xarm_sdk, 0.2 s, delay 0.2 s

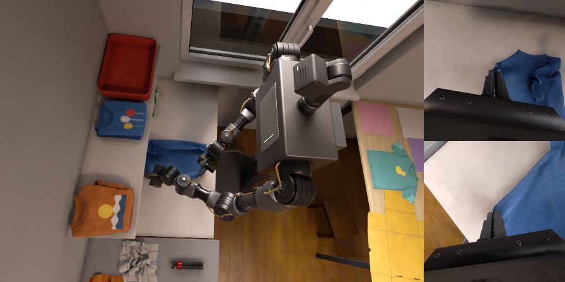R 320 96 51, 33 50 -80, 84 -54 0, 4. L 604 134 88, 58 -11 -81, -19 -98 0, 4. Base. Camera 443 387 1434, -12 -34 -93, -99 -4 14
right.set_servo_cartesian([319.9, 95.8, 51.1, 179.7, -36.9, 57.2])
right.set_gripper_position(30)
left.set_servo_cartesian([604.1, 134.2, 88.0, 179.8, -36.0, -10.8])
left.set_gripper_position(33)
base.move(0.0, 0.0, 0.0)

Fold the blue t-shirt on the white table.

right.set_servo_cartesian([319.0, 68.5, 57.0, 180.1, -38.6, 56.2])
right.set_gripper_position(43)
left.set_servo_cartesian([602.8, 75.1, 103.5, 179.3, -37.9, -15.1])
left.set_gripper_position(0)
base.move(0.2, 0.0, 0.0)
